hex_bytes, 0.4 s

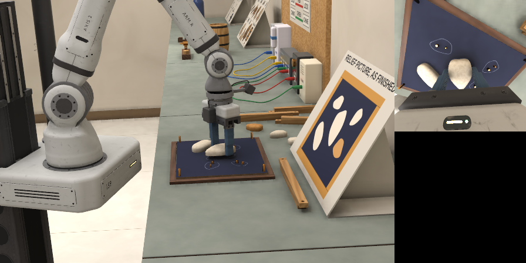R 41 500 1467, 0 100 0, 52 0 -85, 55. Camera 533, -1 30 96, 100 5 0

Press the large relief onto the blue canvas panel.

80080281380080080084E
